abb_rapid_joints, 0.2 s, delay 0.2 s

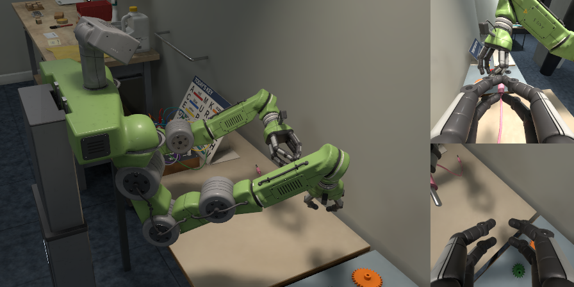R joints 30 18 89 14 91 -145 84, 585 -338 216, 34 40 -85, 76 -65 0, 21, tips 19 -18 147, 18 19 147, -18 18 147, -18 -19 147. L joints -18 29 63 25 103 -112 65, 559 -200 288, -14 -92 -37, -99 15 0, 0, tips 18 4 146, 18 -6 147, -18 -11 147, -18 6 147. Torso joints 592. Base. Camera -211 -1219 1051, 39 78 -49, 90 -44 1
T_ROB_R: MoveAbsJ [30.0,18.0,89.4,14.2,91.5,-144.8,83.7], vmax, fine, tool0;
T_ROB_R: g_MoveTo 21.1;
T_ROB_R: Set_thumb [18.5,-18.2,147.0];
T_ROB_R: Set_index [18.4,18.9,147.0];
T_ROB_R: Set_middle [-18.4,18.4,146.6];
T_ROB_R: Set_ring [-18.4,-18.6,146.6];
T_ROB_L: MoveAbsJ [-18.0,29.1,63.2,25.1,103.0,-112.1,65.4], vmax, fine, tool0;
T_ROB_L: g_MoveTo 0.0;
T_ROB_L: Set_thumb [18.3,4.1,146.3];
T_ROB_L: Set_index [18.4,-6.1,146.8];
T_ROB_L: Set_middle [-18.4,-10.6,147.3];
T_ROB_L: Set_ring [-18.4,6.3,146.6];
Set_torso [592.3];
Set_base [0.0,0.0,0.0];

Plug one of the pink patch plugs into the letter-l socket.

T_ROB_R: MoveAbsJ [30.0,18.0,89.4,14.2,91.4,-144.8,83.7], vmax, fine, tool0;
T_ROB_R: g_MoveTo 20.7;
T_ROB_R: Set_thumb [18.5,-18.3,147.0];
T_ROB_R: Set_middle [-18.4,18.3,146.6];
T_ROB_R: Set_ring [-18.4,-19.0,146.6];
T_ROB_L: MoveAbsJ [-19.6,22.4,74.3,25.6,113.9,-123.2,73.9], vmax, fine, tool0;
T_ROB_L: Set_thumb [18.3,-10.2,138.9];
T_ROB_L: Set_index [18.4,15.6,134.8];
T_ROB_L: Set_middle [-18.4,13.4,135.3];
T_ROB_L: Set_ring [-18.4,-14.8,135.0];
